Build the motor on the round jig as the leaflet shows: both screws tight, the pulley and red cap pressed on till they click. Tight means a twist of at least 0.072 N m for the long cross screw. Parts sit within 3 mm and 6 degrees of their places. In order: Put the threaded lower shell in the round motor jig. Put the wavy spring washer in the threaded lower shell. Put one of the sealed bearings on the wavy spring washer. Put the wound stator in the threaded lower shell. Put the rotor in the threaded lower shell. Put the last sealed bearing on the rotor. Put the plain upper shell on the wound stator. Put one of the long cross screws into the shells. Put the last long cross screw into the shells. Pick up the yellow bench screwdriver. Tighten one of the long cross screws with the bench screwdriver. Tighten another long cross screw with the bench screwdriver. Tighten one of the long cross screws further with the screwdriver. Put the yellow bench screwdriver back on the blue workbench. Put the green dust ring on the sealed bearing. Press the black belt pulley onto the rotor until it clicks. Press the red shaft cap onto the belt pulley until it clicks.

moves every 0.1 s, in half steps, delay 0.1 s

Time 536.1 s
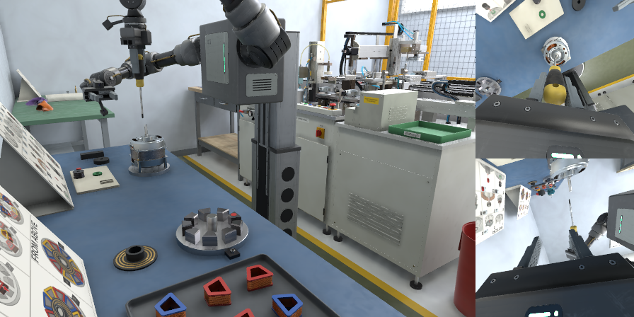C517 R383539560556506417583500556055e386515672 L421516532500600500511500599032e462428484

L506502523500376500500e481516502
L506508523501376498500e478518504
L506510523501376498500e479518505
L508516524500376500500e477522506
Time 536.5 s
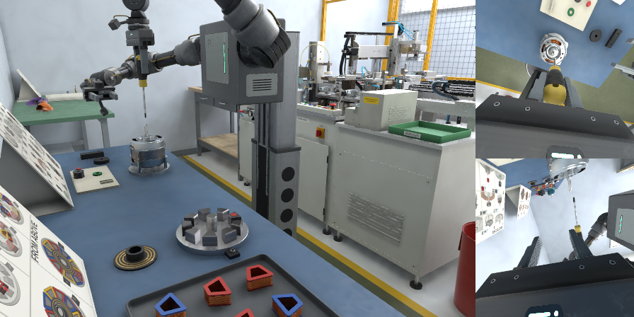C517 R383539560556506417583500556055e386515672 L422517537500600500424500565032e457432486

L510520525500376500500e474526507
L508524524500376500500e471528508
L508524524500374500500e479518514
L506526523500376500500e486510518
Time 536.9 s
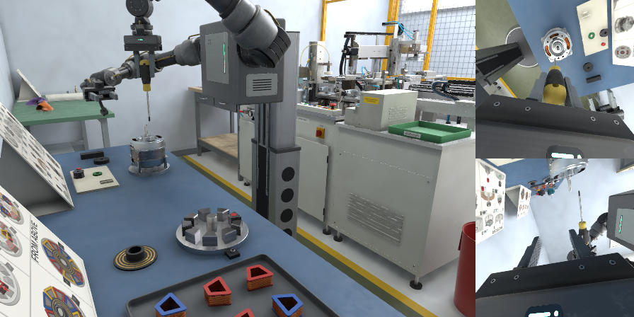C517 R383539560556506417583500556055e386515672 L424521542500600500401500486032e452437488

L506526523500376500500e483514516
L507526522503380499500e478524509
L507526517503392499500e477528506
L503536511500428500500
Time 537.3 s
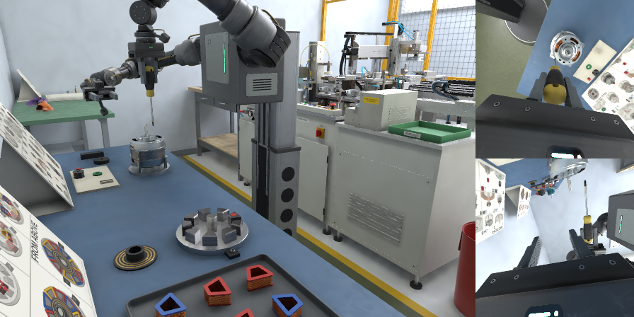C517 R383539560556506417583500556055e386515672 L425527547500600500443500418032e448441490

L503542508500466500500
L502530505
hold
hold
